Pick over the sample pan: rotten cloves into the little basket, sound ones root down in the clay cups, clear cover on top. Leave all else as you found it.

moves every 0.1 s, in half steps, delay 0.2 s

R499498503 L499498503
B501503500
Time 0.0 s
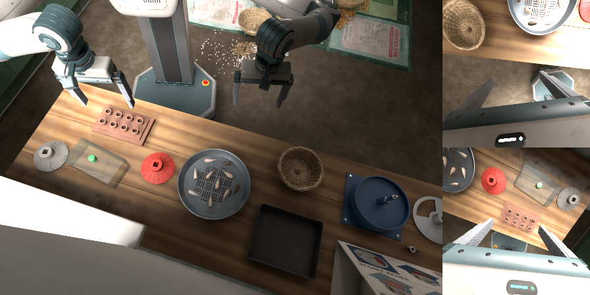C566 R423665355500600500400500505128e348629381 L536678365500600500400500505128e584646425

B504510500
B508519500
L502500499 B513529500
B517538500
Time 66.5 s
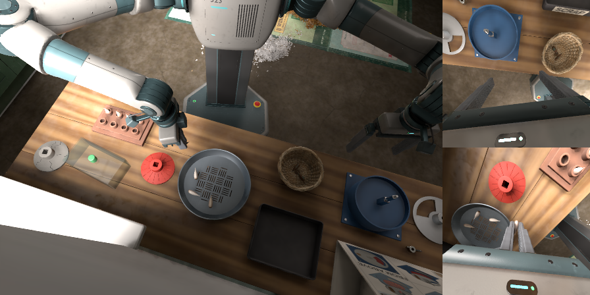C566 R473694337517599502489500599012e390604365 L620678325500600500400500504128e668645386

R381494545506494453500e379586666
R380492543506494453500e404580662
R378492544508496452500e426572652
R380492543508496452500e445562637
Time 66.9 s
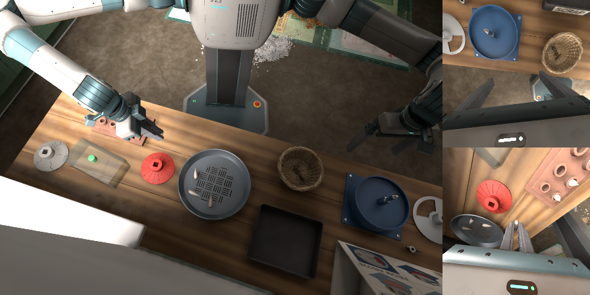C566 R454693344543590506486500599012e364618392 L620678325500600500400500504128e668645386

R382492542508494452500e460550618
R384494543506494453500
R384492543506494453500
R390498544508494452500
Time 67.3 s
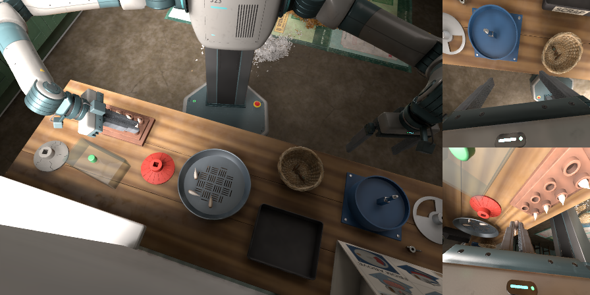C566 R434692350565575511484500599012e353629416 L620678325500600500400500504128e668646385

R399504541508494452500
R422516536508494452500
R447528524509494454500
R472530515508496461500
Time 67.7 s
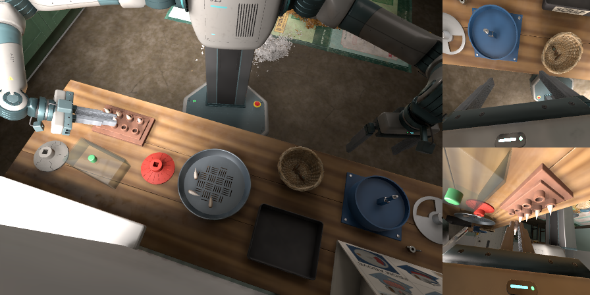C566 R416692357583554516481500598012e350635428 L620678325500600500400500504128e668645386

R490526508505496472500
R497516504503498485500
hold
hold
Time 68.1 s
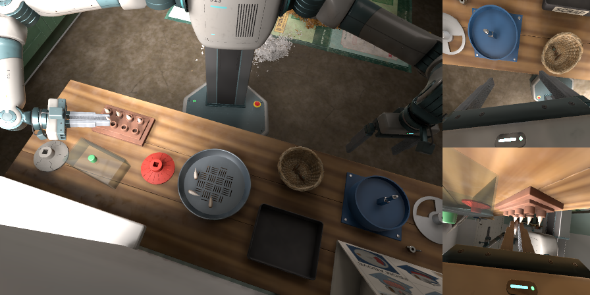C566 R411697359592535520479500598012e351638424 L620678325500600500400500504128e668645386

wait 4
R503498501
hold
hold
hold
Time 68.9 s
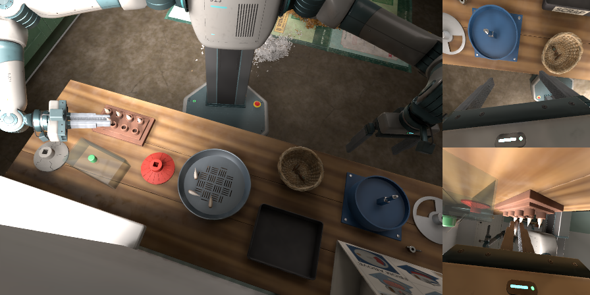C566 R411698359592533520478500598012e351639423 L620678325500600500400500504128e668645386

R500502504
R498508508
R498514508
R498516505
R500516504
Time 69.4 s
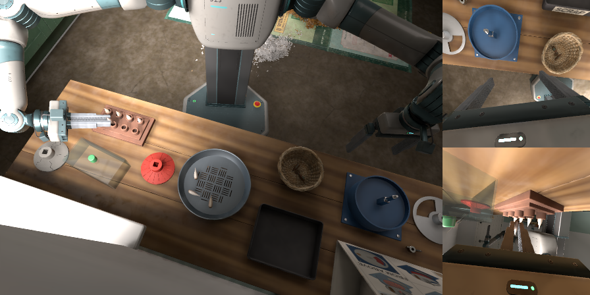C566 R411698359592533520478500598012e351639423 L620678325500600500400500504128e668645386

R501512502
hold
hold
R501500502
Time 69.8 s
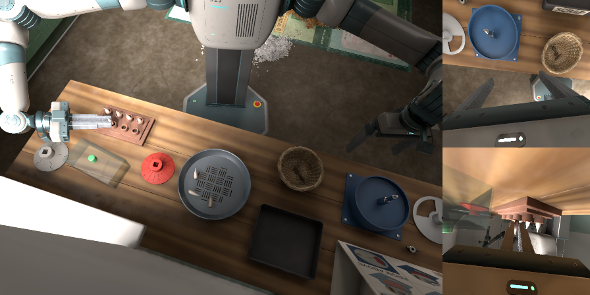C566 R411701360592533520478500598012e352640422 L620678325500600500400500504128e668645386

hold
hold
R501498502500500500515
R501498502500500500509
hold
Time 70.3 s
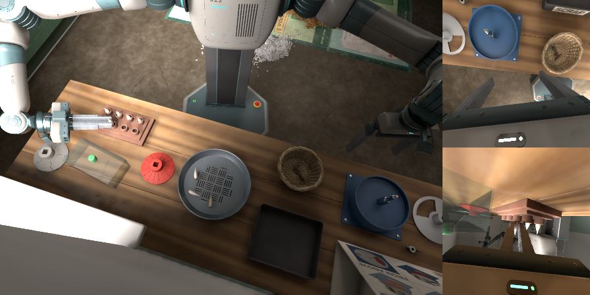C566 R411702360592533520478500598012e352640422 L620678325500600500400500504128e668645386

hold
R500488500498502505500
R497468499496508518500
R506452490494512531500
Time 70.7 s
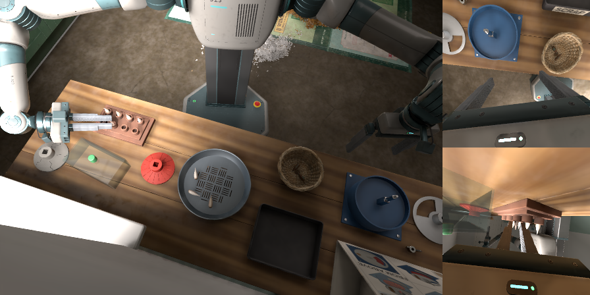C566 R411701360592533520478500598021e352640422 L620678325500600500400500504128e668645386

R521444475493516538500
R545452457493518542500
R564470442494518544500
R578486435494518544500e504474466 Le497502495
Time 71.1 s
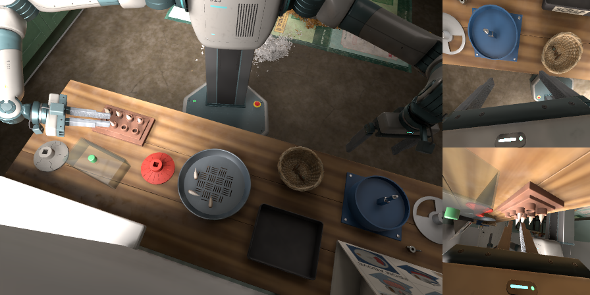C566 R412695357587548514485500599021e350637429 L620677325500600500400500504128e668645386

R582494430496518543500
R585496431496518543500
R586498432499520544500
R589500433499520544500
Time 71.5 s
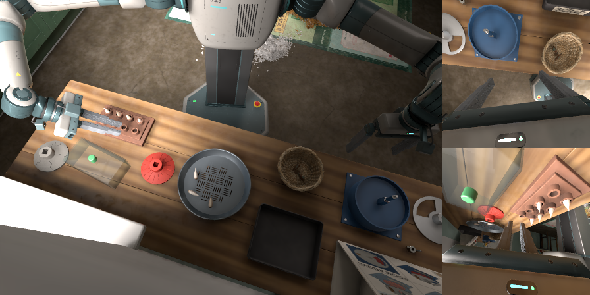C566 R425692347573569504495499600021e351633426 L620678325500600500400500504128e668645385

R589500433499520544500
R588500431501518543500e558436364
R589500429502518545500
R586500428503518544500
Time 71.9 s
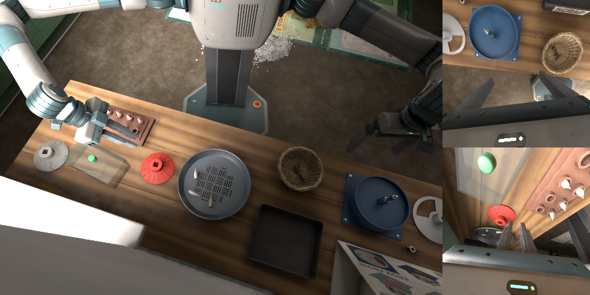C566 R439693336553585498505499600021e355627410 L620678325500600500400500504128e668645385

R584502429504520545500
R584504429506520545500
R584504429508520544500e647430351
R588502427508518544500
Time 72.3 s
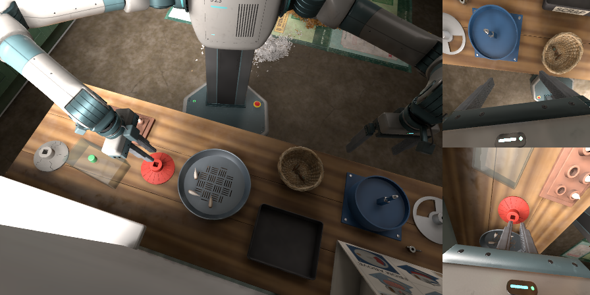C566 R453693324530595496515499599021e368615386 L620678325500600500400500504128e668645386

R590500431508518544500
R589502433510518543500
R590504435510518543500
R581514440512518543500
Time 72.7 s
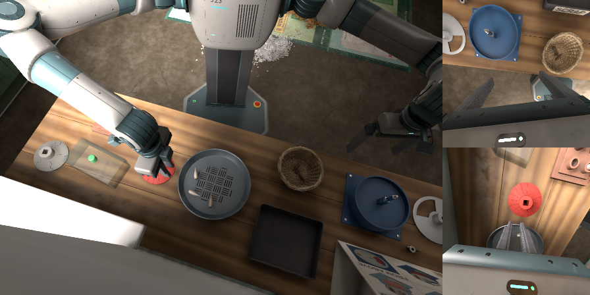C566 R468694312505600500526499597021e393604363 L620678325500600500400500504128e668646386

R570530448514516542500
R551544463514516542500
R530548479515516540500
R514542492512514534500
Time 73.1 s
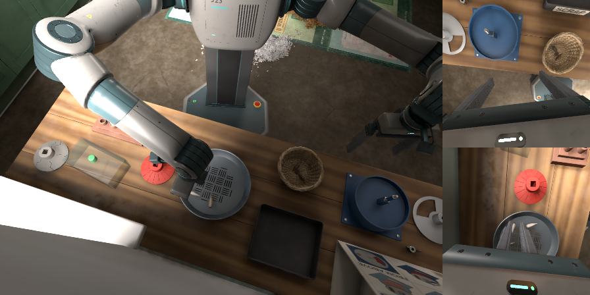C566 R481697302481598508536499593021e425603347 L621678325500600500400500504128e668645386

R504528498509512525500
R500516500
R498506501501504506500
hold
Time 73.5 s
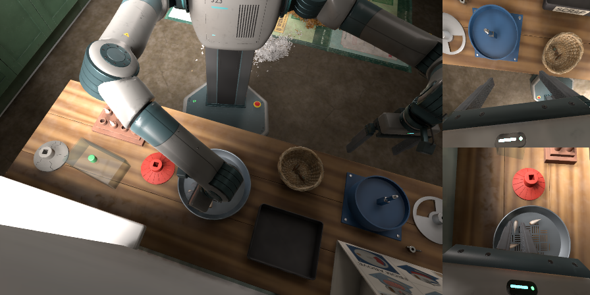C566 R484704300465592517543500590021e446610341 L620678325500600500400500504128e668645385

hold
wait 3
R495500503
hold
hold
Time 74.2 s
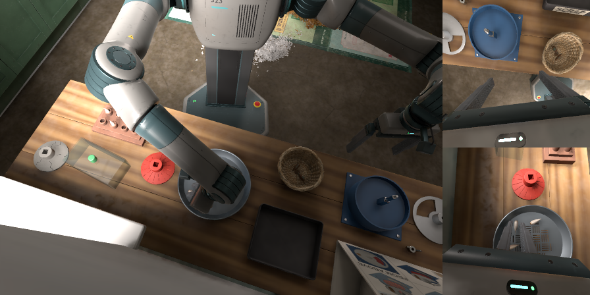C566 R484704300463591518544500590021e448611340 L620678325500600500400500504128e668645386

hold
hold
R499512503
R501526502
R501536502
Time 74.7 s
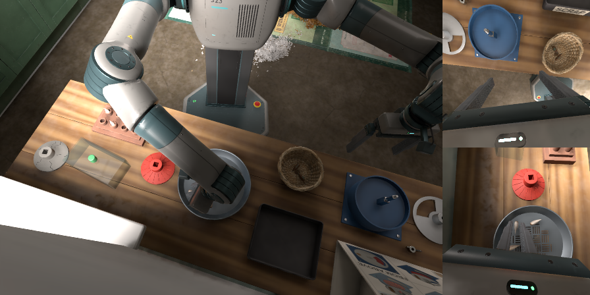C566 R484704300463591518544500590021e448611340 L620678325500600500400500504128e668645386

R501538502
R500530500e515520494
R498520501
hold
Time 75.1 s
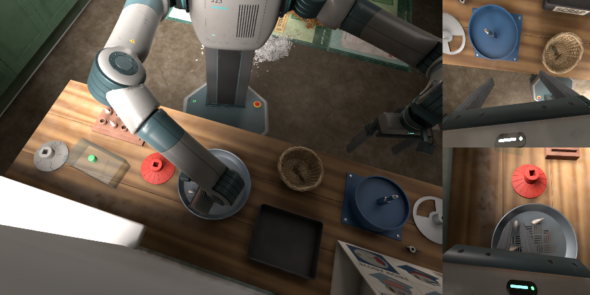C566 R484709300463591518544500590021e448614339 L620678325500600500400500504128e668645386

R499504503
hold
hold
R499502503500498500488
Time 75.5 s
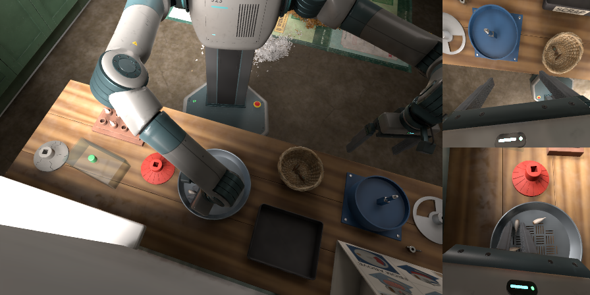C566 R484712300463591518544500590020e449615339 L620678325500600500400500504128e668645386

hold
hold
R498502501500500500500
R498490501497498495500
R498472501493494483496
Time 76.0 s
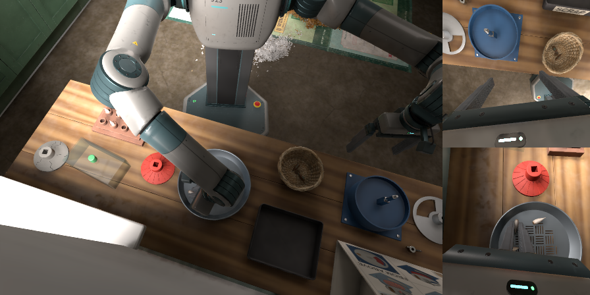C566 R484712300463591518543500590012e450615339 L620678325500600500400500504128e668645386

R496444505487488473500
R488418511484484463500
R471410527484482459500
R447420545485482456500
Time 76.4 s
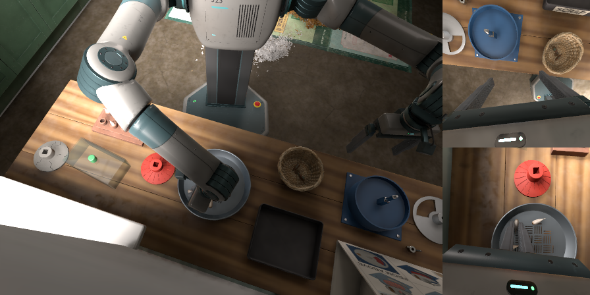C566 R484707300471595512540500592012e444612340 L620678325500600500400500504128e668645386

R424442562486484458500
R408464573488484457500e301496599
R401480577489482456500e302520613
R397486579489482456500e309540627
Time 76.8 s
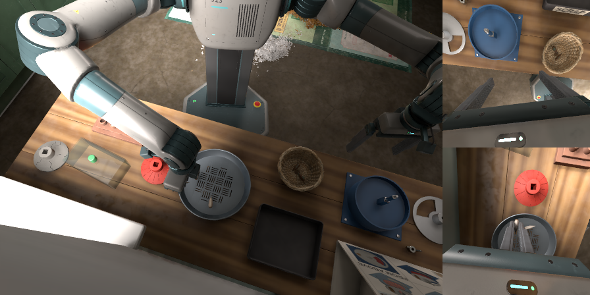C566 R475695306493600501530501595012e417602350 L620678325500600500400500504128e668645386

R397490579491482455500e321556639
R395492580492482456500
R395494580494482455500
R396494584494482455500
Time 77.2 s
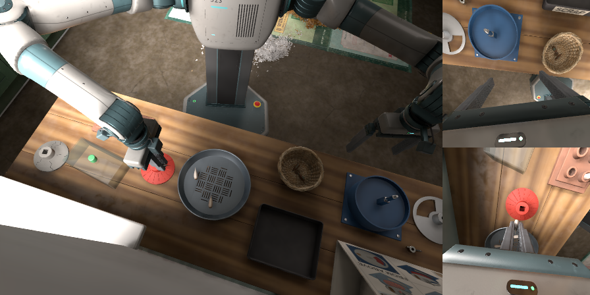C566 R459693318519598496520500598011e385606370 L620678325500600500400500504128e668645386

R397494586494482455500
R397492583496482455500
R398492581497482456500
R399492578498482455500
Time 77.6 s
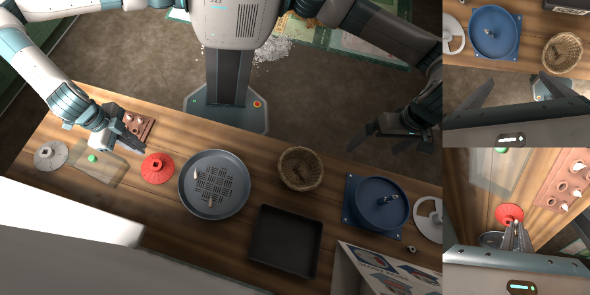C566 R442692332543590495511500599011e361619397 L620678325500600500400500504128e668645386

R399492578498482455500
R401494581500480454500
R401494581501480456500
R401494581501480456500
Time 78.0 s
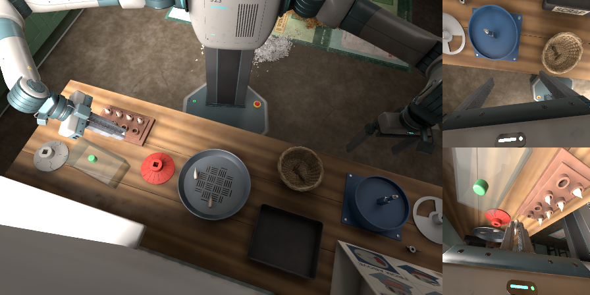C566 R425691344565576500501500600011e352630421 L620678325500600500400500504128e668645386

R405498577503482455500
R413504570505482454500
R430516556506482456500
R453526539507480458500
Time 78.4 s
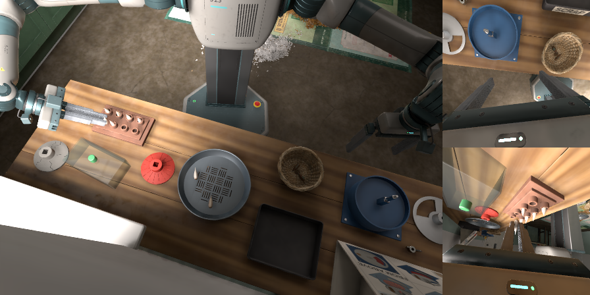C566 R409691357582557508490500600011e350635434 L620678325500600500400500504128e668645386

R476530522506482465500e508510432
R491526509506486474500e509508433
R498516505503492485500e506504453
R502508504
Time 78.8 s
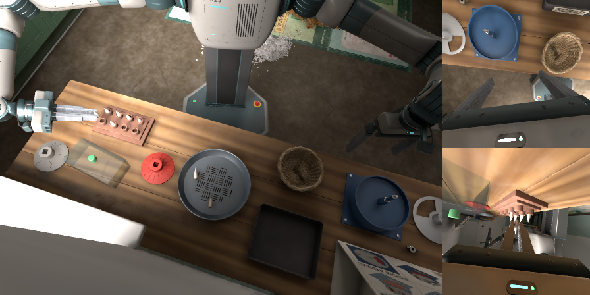C566 R400695363591536518481500598011e350637430 L620678325500600500400500504128e668645385

hold
hold
hold
hold
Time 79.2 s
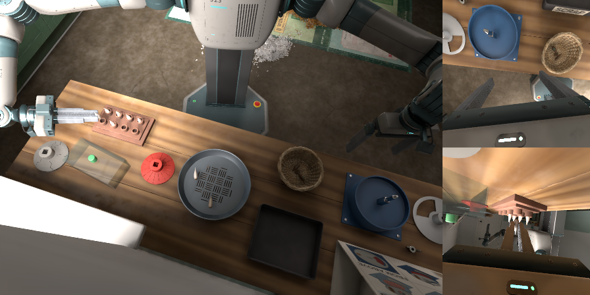C566 R400697363593532520479500598011e351638425 L620678325500600500400500504128e668645385

hold
hold
R503496501
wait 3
R503504501
R502512499
R502518499
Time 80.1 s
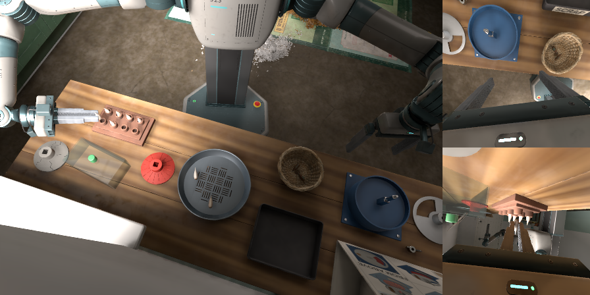C566 R401697363592532520478500598011e351638425 L620678325500600500400500504128e668645385

R502522499
R501520502
R501516502
R501510502
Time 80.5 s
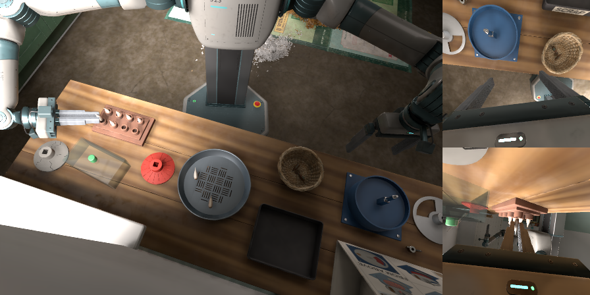C566 R401699362592532521478500598011e351638423 L620678325500600500400500504128e668645385

hold
hold
hold
hold
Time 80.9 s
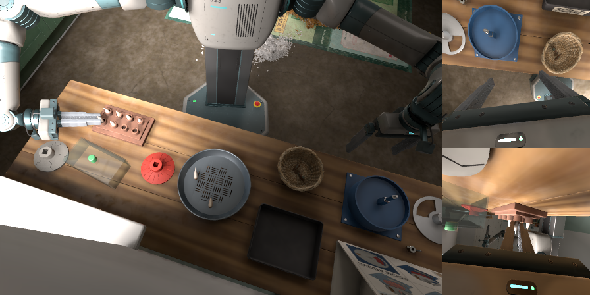C566 R401702362592532520478500598011e351639422 L620678325500600500400500504128e668645385

R501498502500500500515
R501498502500500500510
hold
hold
R500488500498496505500
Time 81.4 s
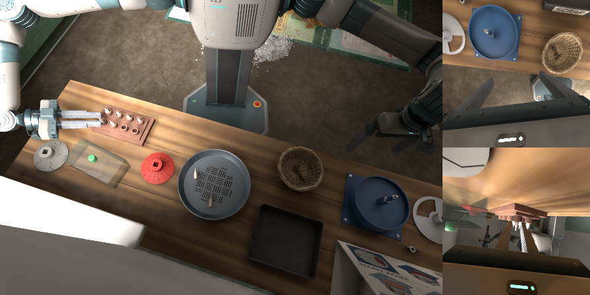C566 R401702362592532520478500598021e351639422 L620678325500600500400500504128e668645386

R497470499497488515500
R504452491492482527500
R522440477490476535500
R545448462487472539500
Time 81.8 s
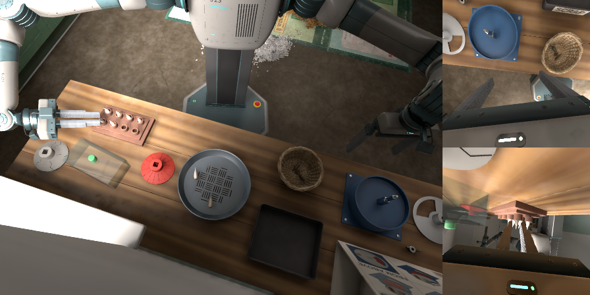C566 R401699362590536523475500597021e351638423 L620678325500600500400500504128e668645386

R567466447485472540500
R583486439484472538500e525460413
R589496438482472537500
R592498438480472538500
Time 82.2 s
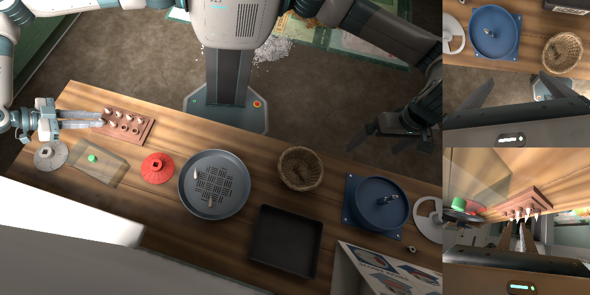C566 R408692356576556532461500592021e352633418 L620678325500600500400500504128e668645386

R590498439479472537500
R590500439476472536500
R589502438475472534500
R590502435473472533500
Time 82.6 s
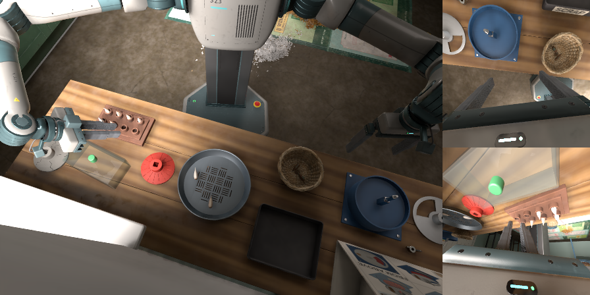C566 R423692345556574536446500584021e358627403 L620678325500600500400500504128e668646385

R590502435473472533500e570452395
R592502434472472531500e577450399
R591502437471472530500e582450403
R589502438468472529500e584454411
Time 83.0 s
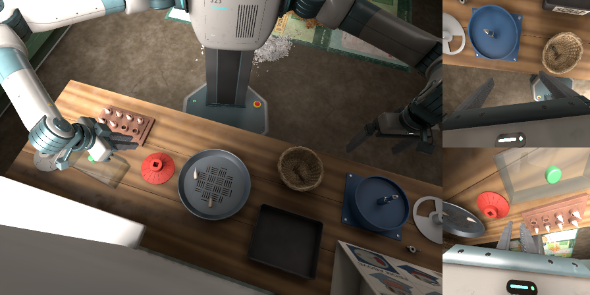C566 R437693335535588532433500575021e367620387 L620678325500600500400500504128e668646385

R587500439467472527500e587456418
R587500439466472525500
R589498438465472524500
R588496436462472523500
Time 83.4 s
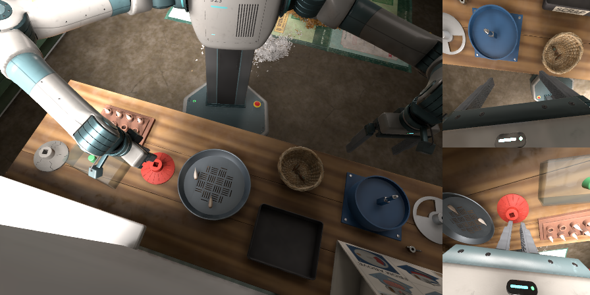C566 R452693324516597520422499563021e381612372 L620678325500600500400500504128e668645386

R587498439462472523500
R586502437461472521500e598468442
R588504436462472518500e598472446
R593504436461470517500
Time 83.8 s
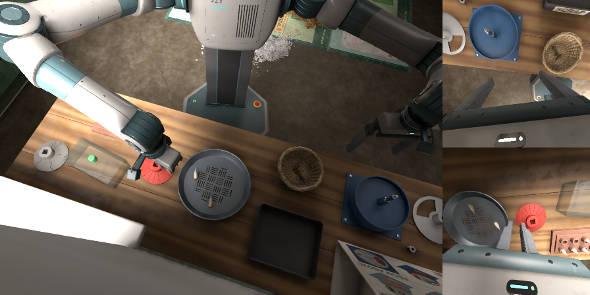C566 R467693314500600502413500550021e396606361 L620678325500600500400500504128e668646386

R594502435460470515500
R593502436459470513500
R591502437458472511500
R582510442458472511500
